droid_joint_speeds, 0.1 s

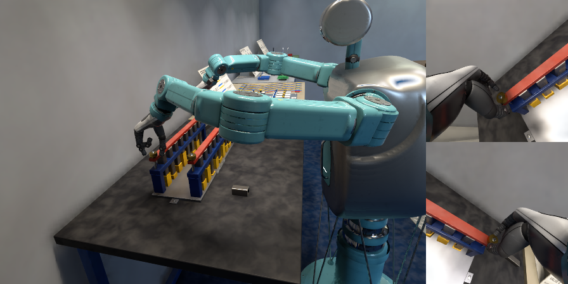R joints 112 32 -92 78 -113 75 -121, 673 -194 157, -1 0 -100, 99 -16 -1, 10, tips 15 29 124, 16 63 125, 7 43 73. L joints 117 39 -100 80 -105 66 -131, 670 233 157, 0 0 -100, -100 -4 0, 28, tips 15 -17 124, 15 -76 125, 6 -44 74. Torso joints 227. Base. Camera 229 898 502, 31 -87 -39, -95 -30 -8

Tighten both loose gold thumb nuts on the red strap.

[0.03, -0.18, -0.07, -0.13, -0.11, 0.31, 0.58, 1.00, 0.005, 0.023, -0.011, 0.005, -0.019, -0.011, 0.000, 0.000, -0.015, 0.00, -0.01, 0.00, -0.01, 0.00, 0.00, 0.00, 0.71, 0.000, 0.000, 0.000, 0.000, 0.000, 0.000, 0.000, 0.000, 0.000, 0.000, 0.000, 0.000, 0.00]
